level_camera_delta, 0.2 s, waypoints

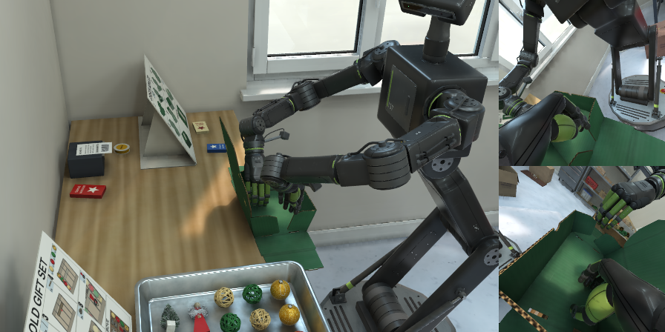R 60 973 1467, 0 100 0, 18 0 -98, 42, tips 15 18 124, 21 76 125, 4 75 125, -13 76 122, -28 78 110. L 146 897 1291, 3 100 6, -44 7 -90, 0, tips 15 -61 117, 22 -45 123, 5 -50 124, -13 -51 121, -28 -53 110. Base. Camera 1791, 1 51 86, 100 -2 0

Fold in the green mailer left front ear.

R502512502500500499501t499501500i500500501m500500500r500500499l500499500 L492508498500500500500t505479485i497517491m500509495r500500500l500500500 B500500500
